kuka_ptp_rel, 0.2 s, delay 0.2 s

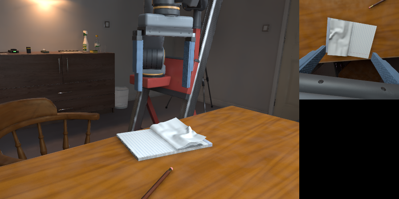R joints -52 36 67 0 76 -25, 525 557 151, 0 1 -100, 97 -23 0, 128. Torso joints 448. Camera 950 1007 264, -63 -74 -24, -77 64 3

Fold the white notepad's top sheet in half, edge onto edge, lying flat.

PTP_REL {A1 -0.79, A2 -1.73, A3 5.95, A4 0.09, A5 -4.21, A6 -12.31}
GRIP(71.5)
